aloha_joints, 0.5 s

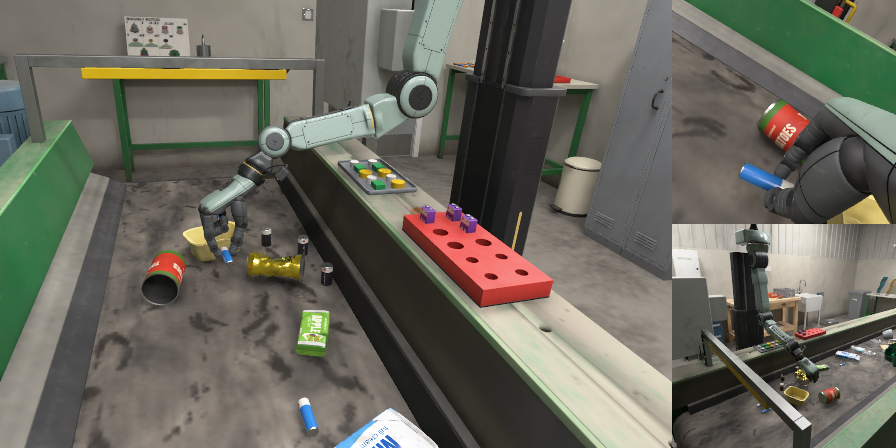R joints 1 5 74 20 -41 -14, 601 66 81, 2 19 -98, 99 9 4, 4, tips 20 39 149, 22 71 150, 8 54 75, -14 52 67. Torso joints 791. Base. Camera 681 1051 590, -30 -86 -41, -95 30 5
[0.022, 0.080, 1.285, 0.349, -0.718, -0.243, 0.04, 0.020, 0.039, 0.149, 0.022, 0.071, 0.150, 0.008, 0.054, 0.075, -0.014, 0.052, 0.067, 0.791, 0.000, 0.000, 0.000]

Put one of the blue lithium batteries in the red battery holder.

[-0.172, -0.005, 1.526, 0.176, -0.763, -0.225, 0.00, 0.022, 0.050, 0.146, 0.023, 0.060, 0.147, 0.008, 0.054, 0.075, -0.014, 0.051, 0.067, 0.791, 0.000, 0.000, 0.000]
